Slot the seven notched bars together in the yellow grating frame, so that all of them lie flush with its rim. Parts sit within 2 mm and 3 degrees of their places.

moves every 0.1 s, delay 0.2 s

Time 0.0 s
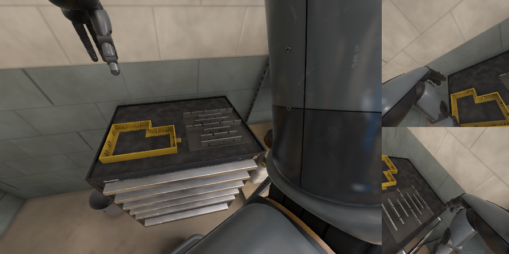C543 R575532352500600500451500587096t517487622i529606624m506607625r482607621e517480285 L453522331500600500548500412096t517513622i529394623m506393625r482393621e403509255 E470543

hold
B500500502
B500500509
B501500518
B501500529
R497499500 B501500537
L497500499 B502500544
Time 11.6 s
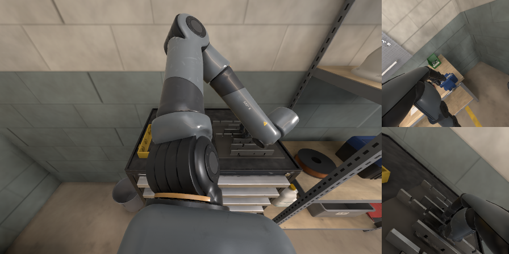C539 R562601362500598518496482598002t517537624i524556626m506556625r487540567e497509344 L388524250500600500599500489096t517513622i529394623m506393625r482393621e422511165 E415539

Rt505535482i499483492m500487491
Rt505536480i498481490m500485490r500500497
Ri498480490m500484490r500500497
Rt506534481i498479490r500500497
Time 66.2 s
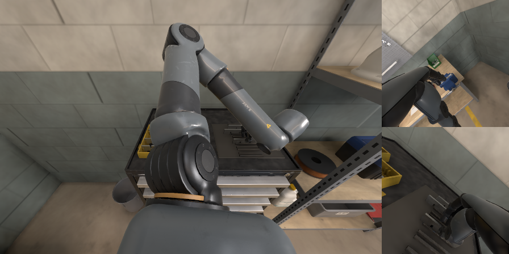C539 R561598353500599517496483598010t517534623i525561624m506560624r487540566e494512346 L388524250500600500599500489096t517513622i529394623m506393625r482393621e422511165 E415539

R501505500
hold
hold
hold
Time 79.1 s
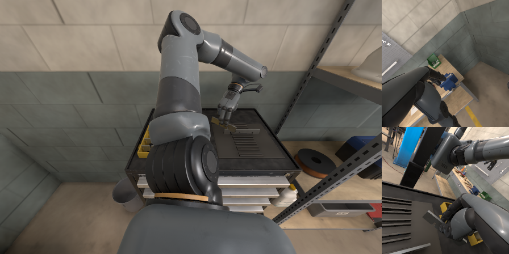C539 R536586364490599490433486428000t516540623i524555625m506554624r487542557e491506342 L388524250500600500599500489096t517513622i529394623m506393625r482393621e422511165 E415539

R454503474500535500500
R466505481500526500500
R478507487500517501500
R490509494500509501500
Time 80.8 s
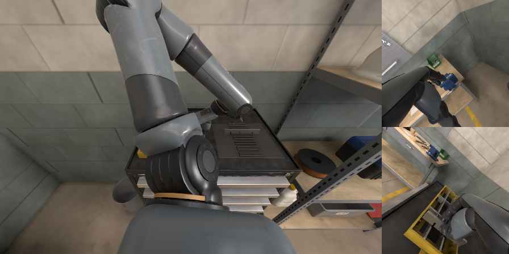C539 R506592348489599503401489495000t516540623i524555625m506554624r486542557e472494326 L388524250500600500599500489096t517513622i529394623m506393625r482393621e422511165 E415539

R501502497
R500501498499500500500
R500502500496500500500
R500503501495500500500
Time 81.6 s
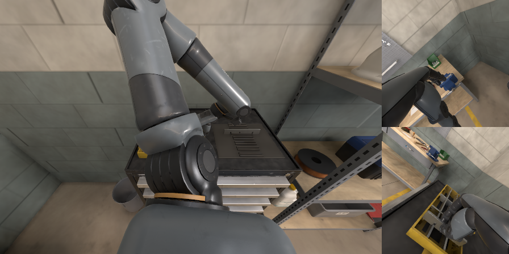C539 R506596348489599498401489496000t516540623i524555625m506554624r486542557e474495328 L388524250500600500599500489096t517513622i529394623m506393625r482393621e422511165 E415539

R501505500
R500505500
R500505499t507533483i498479490
R500505499
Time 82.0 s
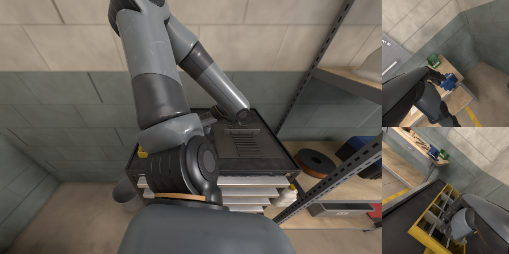C539 R506598348489599498401489496000t516540623i524555625m506554624r486542557e476496330 L388524250500600500599500489096t517513622i529394623m506393625r482393621e422511165 E415539

R500505500
R500505500
hold
hold
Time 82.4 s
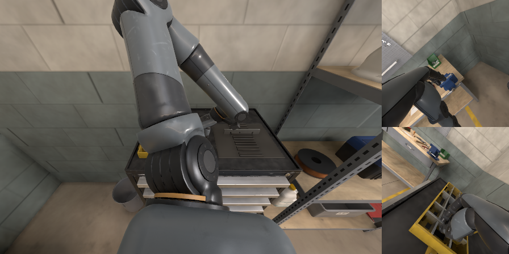C539 R506601348489599498401489496000t517539623i524555625m506554624r486542557e477496331 L388524250500600500599500489096t517513622i529394623m506393625r482393621e422511165 E415539

hold
R501500500t505529486i499482492m500486493
Rt502513495i499492497m500494497
Rt500499500i500501500m500500499
Rt500499500m500501500
Rt500499500i500501500m500501500
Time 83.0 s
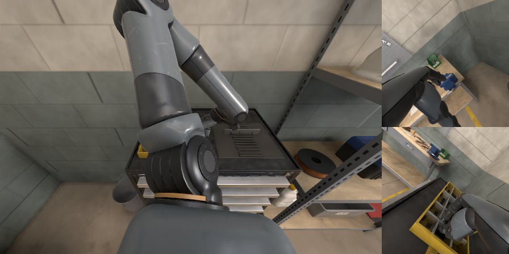C539 R506601348489599498401489495000t517539623i524555625m506554624r486542557e477497331 L388524250500600500599500489096t517513622i529394623m506393625r482393621e422511165 E415539

Rt500498500i500502500m500502500
Rt500497500i500503500m500503500
Ri500503499m500503499
R500497499m500501500
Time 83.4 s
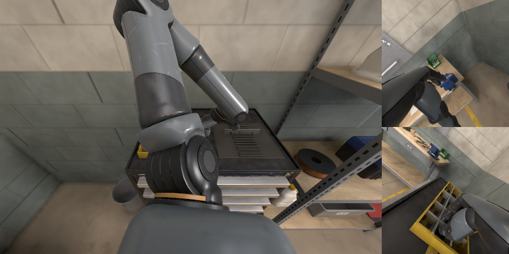C539 R506601348489599498401489496004t517537623i524558625m506557624r486542557e477497331 L388524250500600500599500489096t517513622i529394623m506393625r482393621e422511165 E415539

R499491499i500501500
R502484501500502500500
R509478503500506500500
R519477506500513501500m500501500r500499504
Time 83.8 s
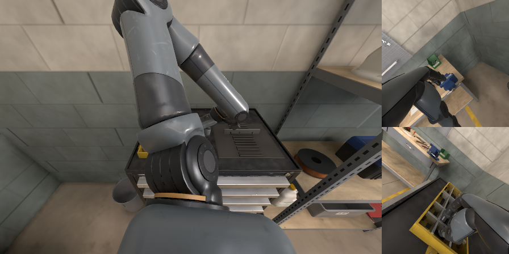C539 R506599348489599499401489496009t517534623i525560624m506559624r486542557e476496330 L388524250500600500599500489096t517513622i529394623m506393625r482393621e422511165 E415539

R530480511500522501500t500499500r500498506
R540487515500530501500r500498507
R548495518501537501500r500499505
R553499520501541501500r500500504
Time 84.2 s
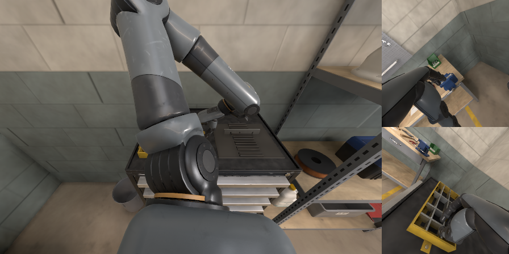C539 R514590351488599501402488515009t517534623i525560625m506560624r487541560e476496330 L388524250500600500599500489096t517513622i529394623m506393625r482393621e422511165 E415539

R557500520502543501500
R557502520502543500500
R555504520502543500500
R551505519502540500500
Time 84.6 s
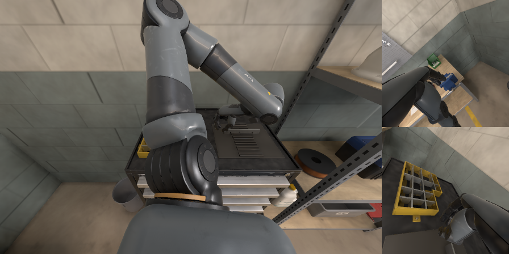C539 R536588359489599509427486567010t517534623i525560625m506560624r487540566e486502338 L388524250500600500599500489096t517513622i529394623m506393625r482393621e422511165 E415539

R545508516502535499500
R536510513502529499500
R525511509501520499500
R514510505500512499500
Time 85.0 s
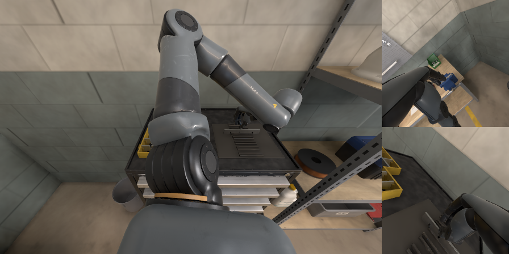C539 R558591367495599516475483596010t517534623i525560625m506560624r487540566e493507343 L388524250500600500599500489096t517513622i529394623m506393625r482393621e422511165 E415539

R506507503
R501504501
hold
hold
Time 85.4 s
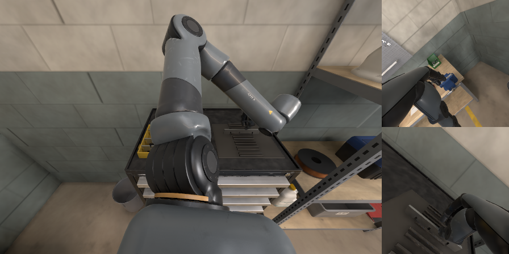C539 R566594370499599517495483598010t517534623i525560625m506560624r487540566e495509344 L388524250500600500599500489096t517513622i529394623m506393625r482393621e422511165 E415539

hold
R500502500
R500504499
R500505499
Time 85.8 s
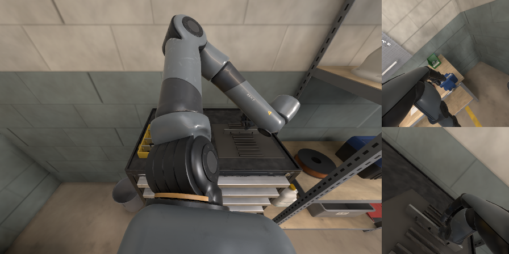C539 R566595370499599517495483598010t517534623i525560625m506560624r487540566e495509344 L388524250500600500599500489096t517513622i529394623m506393625r482393621e422511165 E415539

R500506499501501499500
R500506500
R500506500500500500500
R500505500
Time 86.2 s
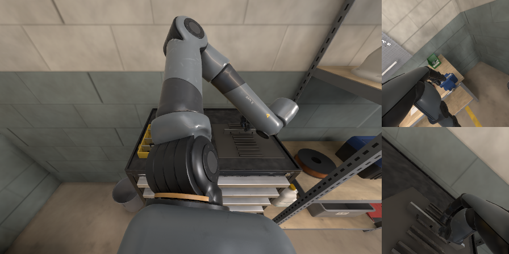C539 R566597370500598518496482598010t517534623i525560625m506560624r487540566e496509344 L388524250500600500599500489096t517513622i529394623m506393625r482393621e422511165 E415539

R500505500
R500506500
hold
R500502500
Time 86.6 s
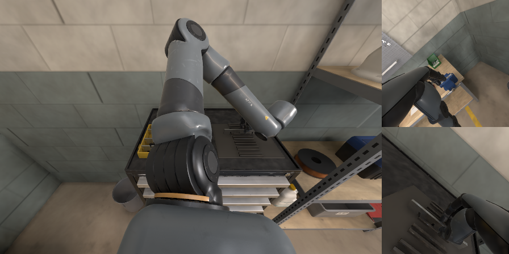C539 R566600370500598518496482598010t517534623i525560625m506560624r487540566e497510345 L388524250500600500599500489096t517513622i529394623m506393625r482393621e422511165 E415539

R500500500
hold
hold
hold
R500501500t500502501i500496500m500497501
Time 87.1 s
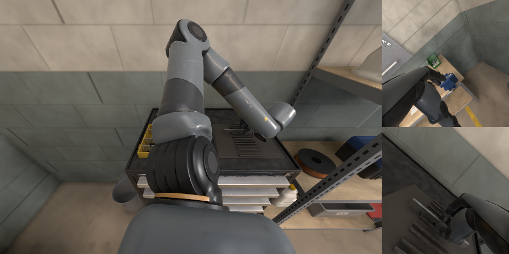C539 R566601370500598518496482598010t517534623i525560625m506560624r487540566e497511345 L388524250500600500599500489096t517513622i529394623m506393625r482393621e422511165 E415539

Rt500503501i500495500m500496501
R500501500t500504500i499494500m500495500
Rt500506500i499494500m500494500
Rt500503499i500498499m500497499
Rt502515494i499492496m500494496r500500499
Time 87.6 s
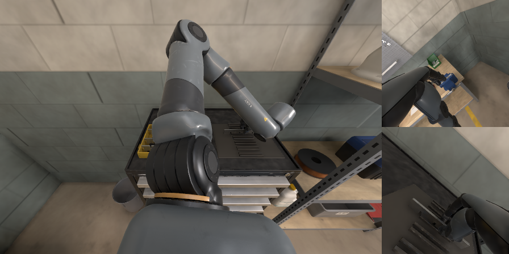C539 R566601370500598518496482598003t517536624i524556625m506555625r487540566e497511345 L388524250500600500599500489096t517513622i529394623m506393625r482393621e422511165 E415539

Rt504528487i499486493m500488492r500500497
Rt506537480i498481491m500483490
Rr500500497
Rr500500497
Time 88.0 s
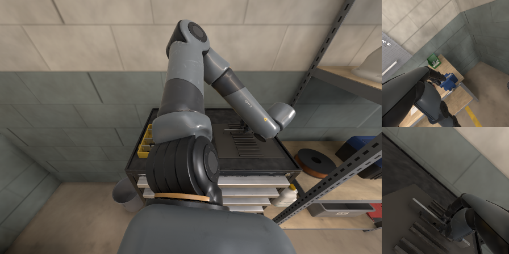C539 R566601370500598518496482598000t517539623i524554624m506554624r487540564e497511345 L388524250500600500599500489096t517513622i529394623m506393625r482393621e422511165 E415539

R500495499t506534482m500483490r500500497
R500489500i498480491r500500497
R499482500
R497478501500498500500r500501497
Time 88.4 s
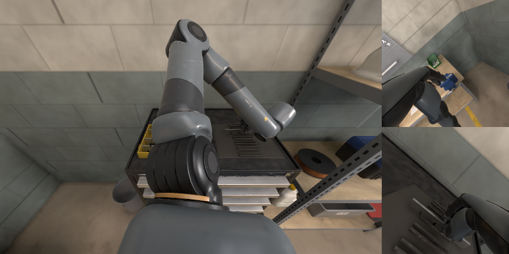C539 R566600370500598518496482598000t517539623i524555625m506554624r487540561e497511345 L388524250500600500599500489096t517513622i529394623m506393625r482393621e422511165 E415539

R491475504500495500500
R485476507500491500500
R476481511499486501500r500501499
R469487513499483501500
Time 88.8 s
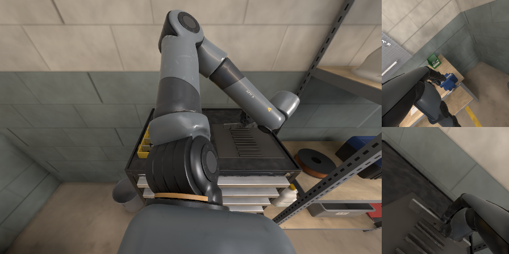C539 R563591372499598518490482598000t516539623i524554625m506554624r487541558e493507343 L388524250500600500599500489096t517513622i529394623m506393625r482393621e422511165 E415539

R462493513499480501500
R455497512499476501500
R447499509499474501500
R441499506500473501500
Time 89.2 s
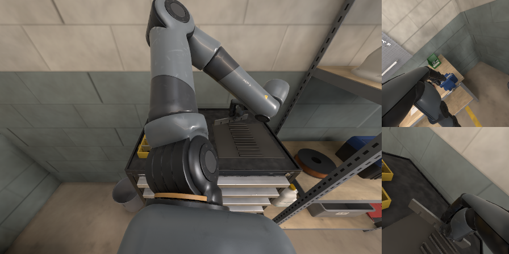C539 R548586377494599515465484592000t516539623i524554625m506554624r487542557e488502339 L388524250500600500599500489096t517513622i529394623m506393625r482393621e422511165 E415539

R436499501499471501500
R431499497499470500500
R428499492499471500500
R426499487499471500500
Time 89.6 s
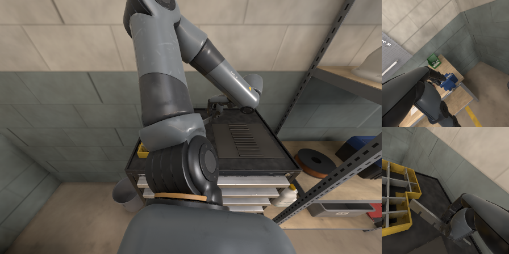C539 R522586379489599510430485570000t516539623i524554625m506554624r487542557e480497332 L388524250500600500599500489096t517513622i529394623m506393625r482393621e422511165 E415539

R425499482499471501500
R427499479499473501500
R431499477499476500500
R436500477499478500500
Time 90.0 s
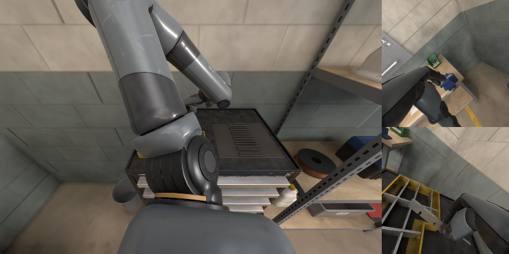C539 R490586373487599503407486535000t516539623i524554625m506554624r487542557e470491321 L388524250500600500599500489096t517513622i529394623m506393625r482393621e422511165 E415539

R443501478499481500500
R453502480499485501500
R467504485499489501500
R479506491500493501500
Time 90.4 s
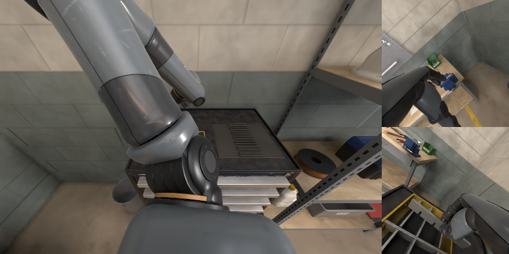C539 R464587364488599498401488505000t516539623i524554625m506554624r487542557e462488308 L388524250500600500599500489096t517513622i529394623m506393625r482393621e422511165 E415539

R490507496
R497506498
R501505499
R501503500
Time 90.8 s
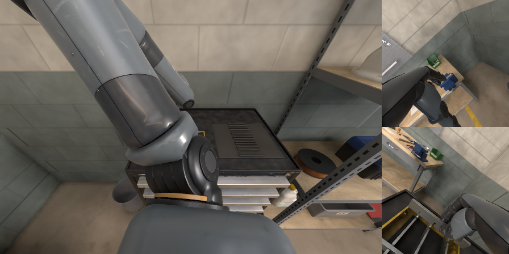C539 R456590360487599497401487496000t516539623i524554625m506554624r487542557e460488305 L388524250500600500599500489096t517513622i529394623m506393625r482393621e422511165 E415539

hold
hold
hold
R500501500500499499500
R499503501502498498500
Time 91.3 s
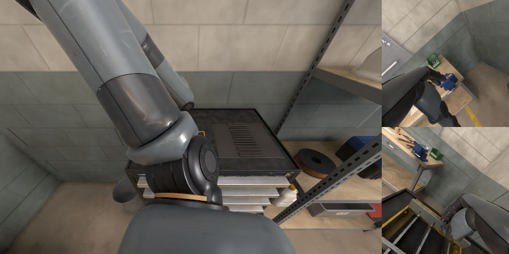C539 R456591360487599497401487496000t516539623i524554625m506554624r487542557e460488307 L388524250500600500599500489096t517513622i529394623m506393625r482393621e422511165 E415539

R499504501502498497500
R500504500
R500505499
R500504499i498480490m500484491r500501500
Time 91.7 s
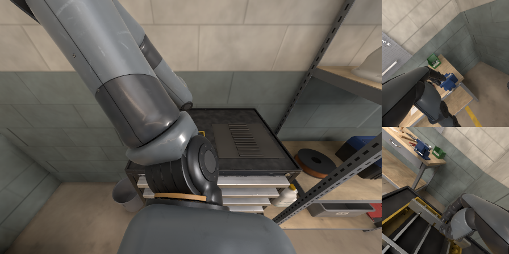C539 R456593360490600498401490494000t516539623i524554625m506554624r487542557e459488307 L388524250500600500599500489096t517513622i529394623m506393625r482393621e422511165 E415539

R501502498
R501501498
R500502499498500500500
R500503500497500500500
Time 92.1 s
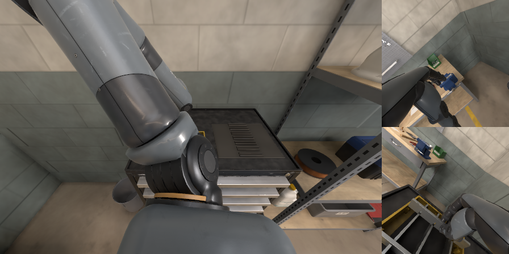C539 R456594360490600498401490494000t516539623i524554625m506554624r486543557e459489307 L388524250500600500599500489096t517513622i529394623m506393625r482393621e422511165 E415539

R500505501
R500505500
R500504500
R500504499
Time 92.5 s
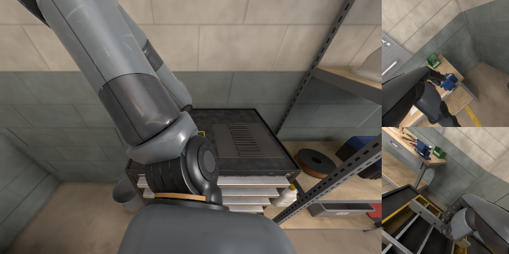C539 R456596360490599495401490494000t516539623i524554625m506554624r486543557e459490309 L388524250500600500599500489096t517513622i529394623m506393625r482393621e422511165 E415539

R500505499
R500506499
R500499500
hold
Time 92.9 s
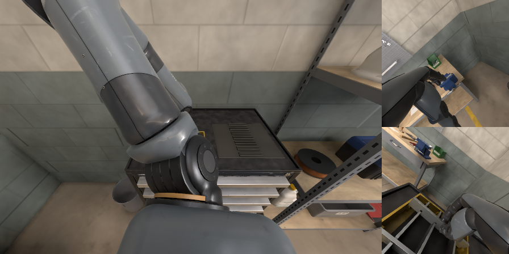C539 R456598360490599496401490494000t516539623i524554625m506554624r486543557e460490311 L388524250500600500599500489096t517513622i529394623m506393625r482393621e422511165 E415539

hold
hold
hold
hold
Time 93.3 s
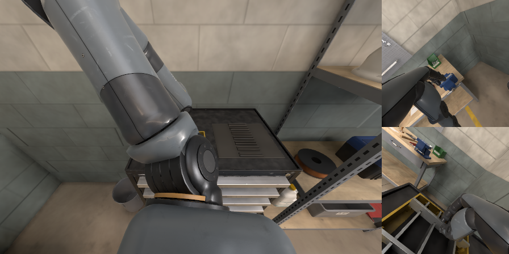C539 R456598360490599495401490494000t517539623i524554625m506553624r486543557e460490311 L388524250500600500599500489096t517513622i529394623m506393625r482393621e422511165 E415539

R500499499
R500498499501500500500
R501497499
R501497499501500500500
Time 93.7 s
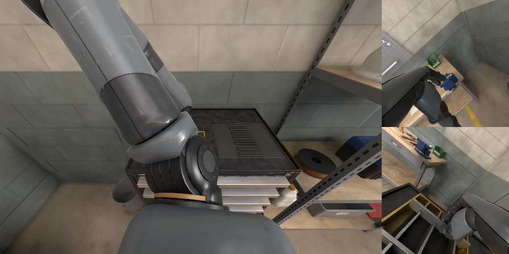C539 R456597360490599496401490494000t517539623i524554625m506553624r486543557e460490311 L388524250500600500599500489096t517513622i529394623m506393625r482393621e422511165 E415539

hold
R501500499501500500500
R501502499502500500500
hold
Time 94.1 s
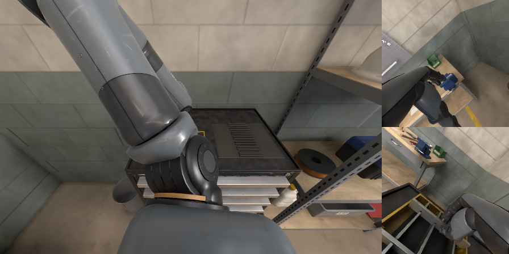C539 R456597360490599497401490494000t517539623i524554625m506553624r486543557e459490310 L388524250500600500599500489096t517513622i529394623m506393625r482393621e422511165 E415539

hold
R500499499
hold
hold
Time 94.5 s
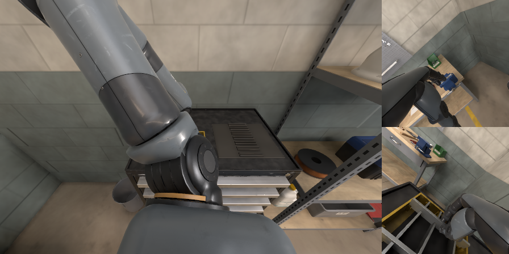C539 R456598360490600499401490494000t517539623i524554625m506553624r486543557e460490310 L388524250500600500599500489096t517513622i529394623m506393625r482393621e422511165 E415539

R501499499
hold
hold
hold
